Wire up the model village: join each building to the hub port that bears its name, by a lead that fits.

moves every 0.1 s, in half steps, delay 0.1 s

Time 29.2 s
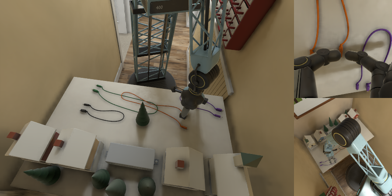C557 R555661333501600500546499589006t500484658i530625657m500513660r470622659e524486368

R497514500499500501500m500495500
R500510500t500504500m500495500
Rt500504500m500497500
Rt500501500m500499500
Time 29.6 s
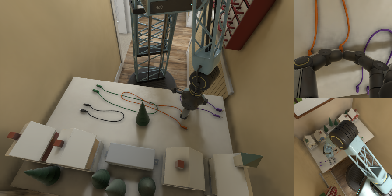C557 R556664333500600499545501589000t500487658i530625657m500508661r470623659e528487367

Ri500499501m500498499r500501499
Ri500498502
Rr500500499
R500500503r500500499
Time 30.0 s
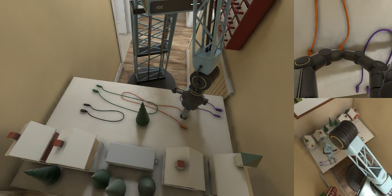C557 R556664333500600499545501589000t500488658i530624658m500508661r470622660e528487367

R501502504i500499501r500501499
hold
hold
hold
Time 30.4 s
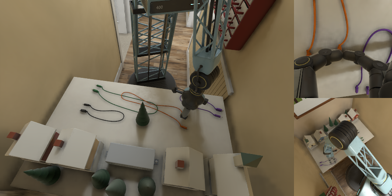C557 R556664333500600499545501589000t500487658i530623659m500508661r470619662e529487367

R499498501
hold
R499498501
hold
R500498500
hold
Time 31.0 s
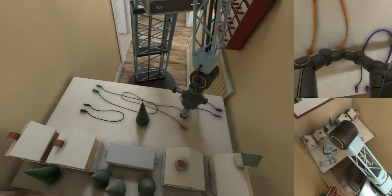C557 R556664333500600499545501589000t500487658i530623659m500508661r470619662e528487367

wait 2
R500506500
R500510497
R500508497
R500506500
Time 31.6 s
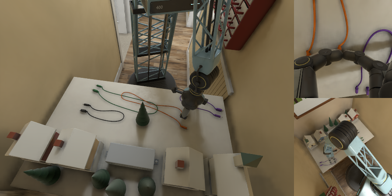C557 R556664333500600499545501589000t500488658i530623659m500508661r470619662e529488367

Rm500498499
hold
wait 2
R500504500
R497502494
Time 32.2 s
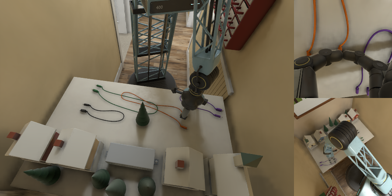C557 R556665333500600499545501589000t500488657i530623659m500508660r470619662e529488367

R496502490
R494502489
R493502490
R493502487
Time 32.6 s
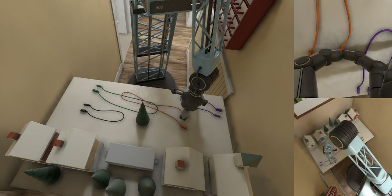C557 R555665332500600499545501589000t500488657i530623659m500508661r470619662e527488367

R494504489
R494508491
R496510496
R497512497t500501500
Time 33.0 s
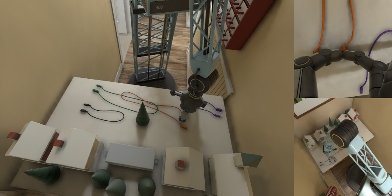C557 R554665329500600499546501589000t500487658i530623659m500508660r470619662e525489366

R499510499
R499504499
hold
hold
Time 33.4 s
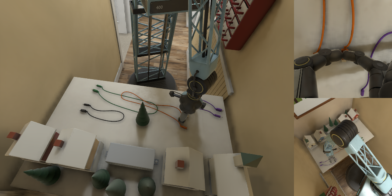C557 R553666329500600500545501589000t500487658i530623659m500508660r470619662e525491365

R500502506500498500500r500504496
R498502510i500501499m500501500r500505496
R500502511t500497500i500502498m500506500
R503504511496500501500t500495500m500508500r500503497
R506504511i500503497m500507500r500505496
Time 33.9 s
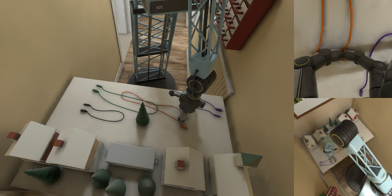C557 R553666330500600500545501589000t500487658i530622659m500508660r470620661e525490366

R506502511497500503500t500496501m500506501
R501502507497500503500t500497501m500503501
R501504504i500504496m500500501
Rm500499500
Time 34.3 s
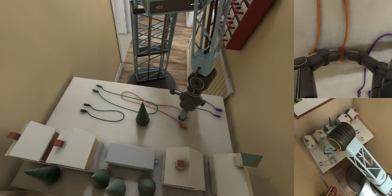C557 R554667332498600497545504589010t500483657i530622659m500516660r470623659e532488367

Rt500499502
hold
Rt500499503
hold
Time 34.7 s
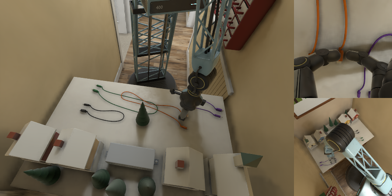C557 R554667332498600496545504589010t500483657i530622659m500516660r470624658e533488367

R501504499
R501506496501498499500t500497503m500501500
R501506493501496499500t500496503
R500508492
R500508494504496499500t500495503
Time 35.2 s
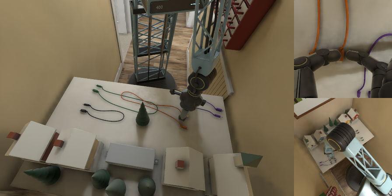C557 R554667332499600497544504590009t500483657i530622659m500516660r470624658e532489366

R499508496509494497500t500494504
R497510494510492496500t500494504
R496510493509492494500t500493505
R499508496506494497500
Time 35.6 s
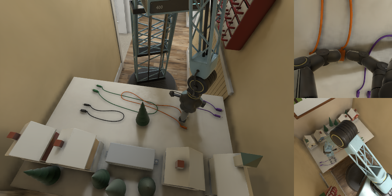C557 R554667331500600500541500591010t500483656i530622659m500516660r470624658e524491365

Rt500492507
Rt500491507
hold
Rt500490507
